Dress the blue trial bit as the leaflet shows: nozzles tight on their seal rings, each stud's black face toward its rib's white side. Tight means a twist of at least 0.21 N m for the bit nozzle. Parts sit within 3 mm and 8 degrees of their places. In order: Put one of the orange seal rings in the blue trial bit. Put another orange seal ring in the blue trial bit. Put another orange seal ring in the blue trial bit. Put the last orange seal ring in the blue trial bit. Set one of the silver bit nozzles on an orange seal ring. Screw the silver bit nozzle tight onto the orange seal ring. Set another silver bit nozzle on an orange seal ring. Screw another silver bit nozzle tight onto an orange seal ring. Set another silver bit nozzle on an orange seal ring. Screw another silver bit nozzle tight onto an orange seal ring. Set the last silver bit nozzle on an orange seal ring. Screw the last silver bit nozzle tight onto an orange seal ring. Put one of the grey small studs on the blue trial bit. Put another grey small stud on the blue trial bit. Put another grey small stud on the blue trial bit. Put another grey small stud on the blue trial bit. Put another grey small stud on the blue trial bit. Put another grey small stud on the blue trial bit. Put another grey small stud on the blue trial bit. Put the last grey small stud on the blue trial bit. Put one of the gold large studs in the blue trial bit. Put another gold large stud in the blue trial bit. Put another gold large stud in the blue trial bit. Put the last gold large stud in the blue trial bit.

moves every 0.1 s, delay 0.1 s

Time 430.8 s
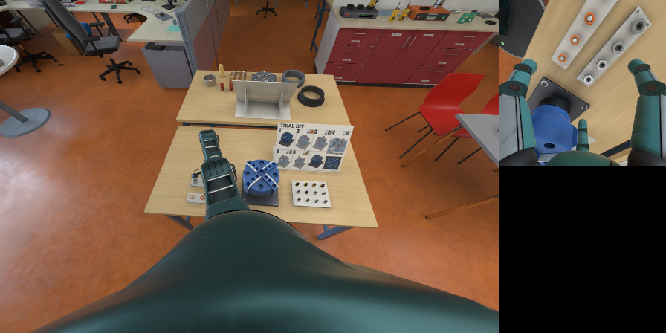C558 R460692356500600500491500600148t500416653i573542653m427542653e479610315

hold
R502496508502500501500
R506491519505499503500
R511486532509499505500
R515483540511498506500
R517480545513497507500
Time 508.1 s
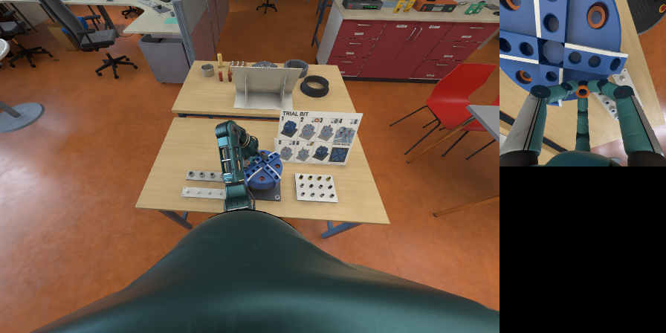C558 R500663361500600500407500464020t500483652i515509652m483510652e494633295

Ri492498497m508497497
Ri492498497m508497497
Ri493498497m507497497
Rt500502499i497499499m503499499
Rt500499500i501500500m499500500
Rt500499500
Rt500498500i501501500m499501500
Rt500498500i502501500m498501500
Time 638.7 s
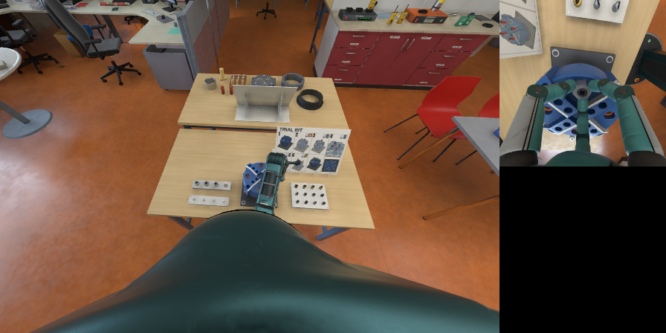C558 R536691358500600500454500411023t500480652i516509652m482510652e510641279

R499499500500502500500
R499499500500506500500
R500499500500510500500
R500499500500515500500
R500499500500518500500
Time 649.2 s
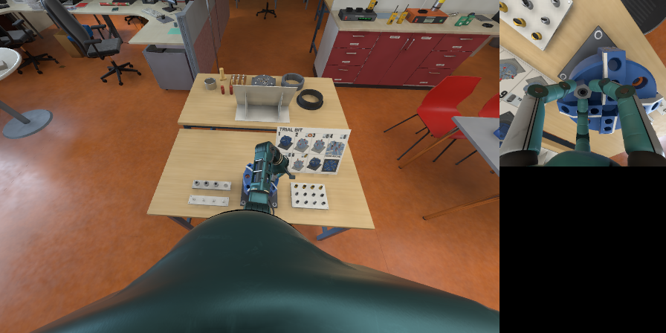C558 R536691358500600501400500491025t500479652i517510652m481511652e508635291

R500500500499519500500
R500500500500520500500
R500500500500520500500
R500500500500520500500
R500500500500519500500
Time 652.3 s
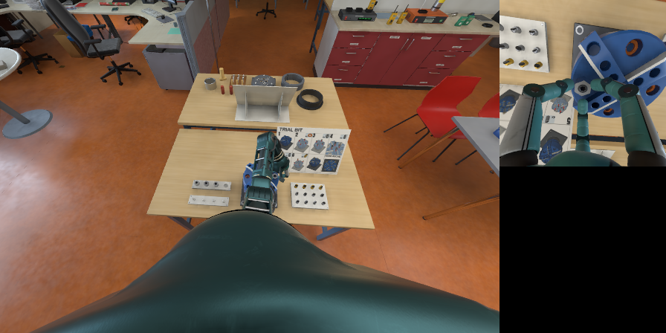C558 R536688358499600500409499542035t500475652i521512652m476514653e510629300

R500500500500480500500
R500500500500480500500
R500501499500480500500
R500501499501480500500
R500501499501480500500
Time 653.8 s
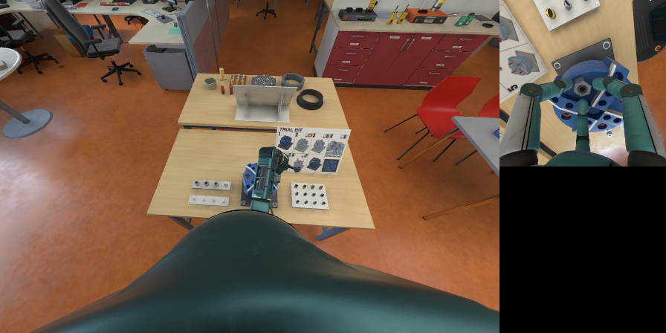C558 R536689358500600500422500438038t500473652i523513652m476514653e509639283

R499500499500480501500
R500501500500482501500
R500503500501485500500
R501505500501488500500
R500506499500491500500
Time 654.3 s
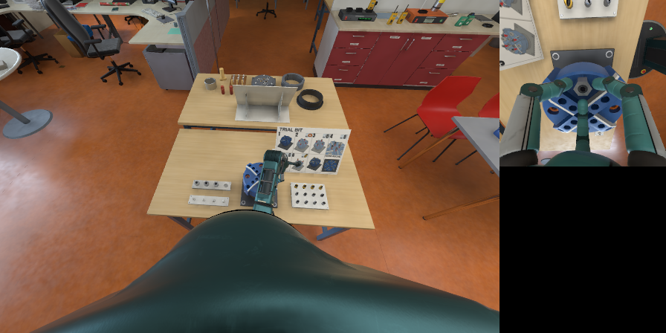C558 R536690358500600500445500417038t500473652i523513652m476514653e509641280

R499505500500495500500
R499503500500497500500
R500501500500498500500
hold
hold
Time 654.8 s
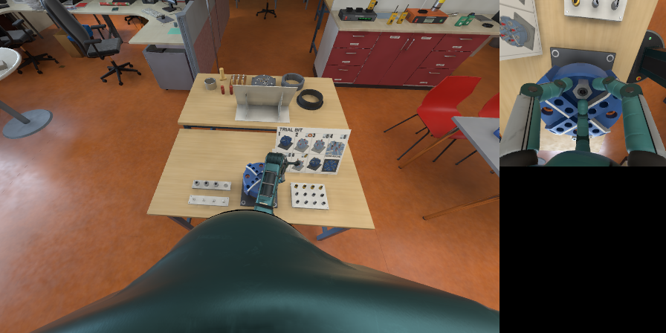C558 R536691358500600500452500412038t500473652i523513652m476514653e510641279

hold
Rt500504501i497498501m505497500
hold
Rt500505500i496498500m505497500
Rt500506500i495497500m505497500
Rt500506500i495497500m505497500
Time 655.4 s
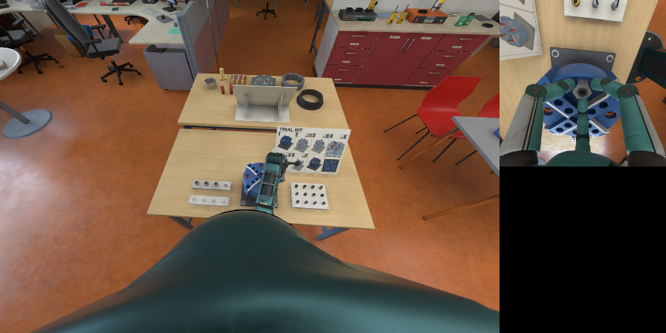C558 R536691358500600500452500412027t500478653i519511653m481511653e510641279

Rt500501500i495497500m501500500
Rt500506497i493496496m508496496
Rt500518491i480488487m521488487
Rt500528484i469482476m533481476
Rt500530482i466480473m535480472
hold
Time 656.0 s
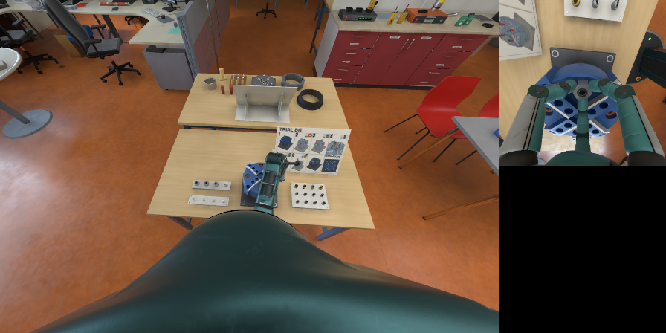C558 R536692358500600500451500413021t500481652i516509652m484509652e510641279

Ri467481474m534480473
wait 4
R500499500500501500500
R500499500500503500500
R500499500500505500500
R500498500500506500500
R500499500500507500500
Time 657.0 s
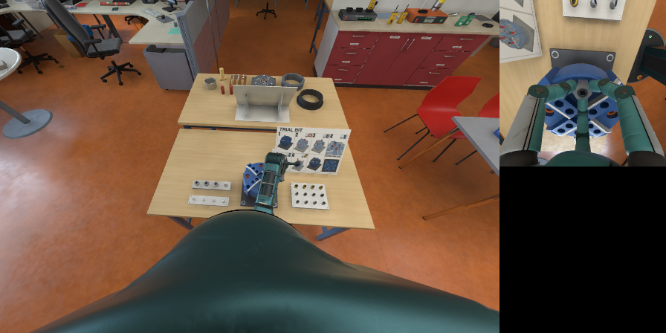C558 R536692358500600500447500415021t500481652i516509652m484509652e510641279

R500499500500508500500
R500499500500507500500
R500499500500506500500
R500499500500505500500
R500499500500504500500
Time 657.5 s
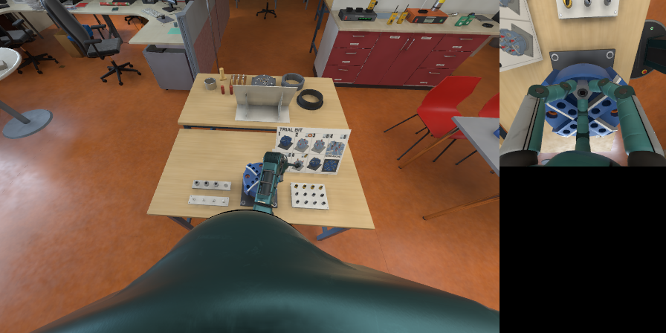C558 R536692358500600500439500420021t500481652i516509652m484509652e509640280

hold
hold
hold
hold
hold
R500498500
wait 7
R500498500500503500500
R500498500500505500500
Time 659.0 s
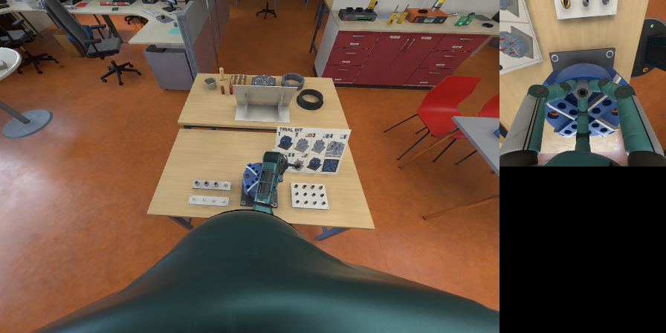C558 R536692358500600500438500422021t500481652i516509652m484509652e509640280

R500498500500507500500
R500498500501508500500
R500498500500509500500
R500498500500509500500
R500498500500508500500
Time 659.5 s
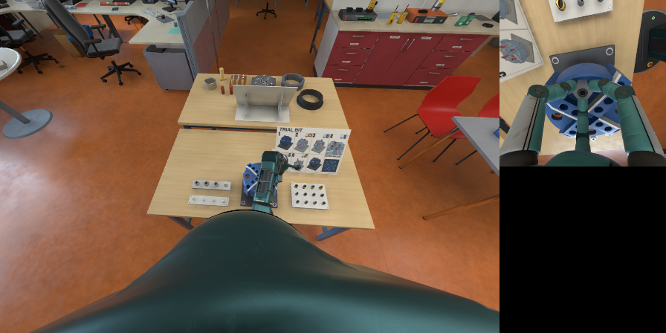C558 R536692358500600500431500428021t500481652i516509652m484509652e509640281

R500498500500507500500
R500498500500505500500
R500498500500504500500
hold
hold
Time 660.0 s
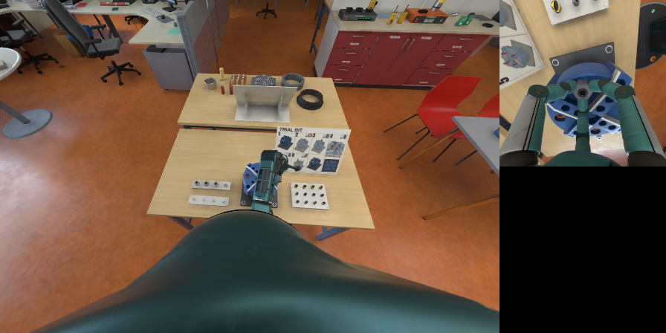C558 R536691358500600500426500433021t500481652i516509652m484509652e509640282

hold
hold
hold
R500497500
Ri466481473
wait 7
Rt500516492i479488488m521488488
R500496500t500502499i498499499m502499499
R501492500t500499500i501500500m499500500
R501488500t500499500i501500500m499500500
R500483499t500498500i500500499m499500499
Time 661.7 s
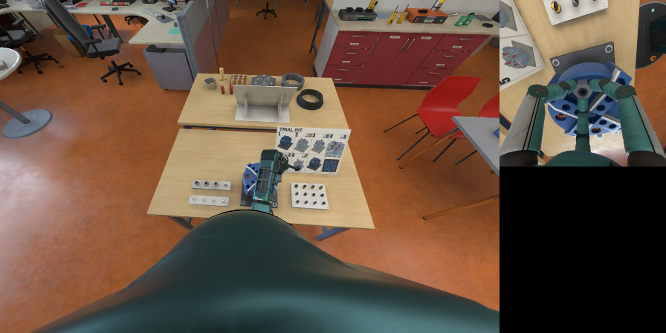C558 R536689358500600500425500434025t500480652i519511653m481511653e509639282

R497481499499499500500t500496500i502501499m498501499
R485484500500493500500t500493500i507504500m494504500
R470491501500487500500t500494500
R457496501499486500500t500496500
R450498501499488500500m498501500
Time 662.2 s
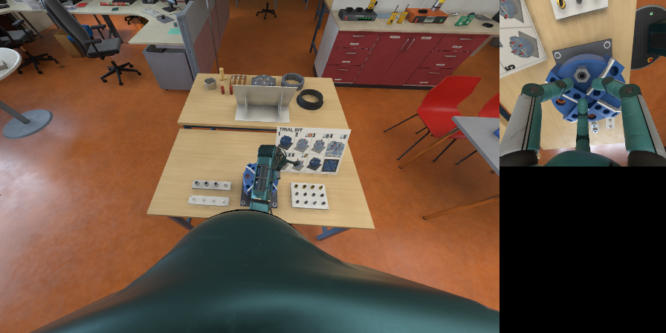C558 R528682359500600500433500425038t500472652i524514652m477513652e505640282

R448498502500489500500
R447499504500490501500
R447499505500491501500
R447500504500491500500
R448500503500490500500
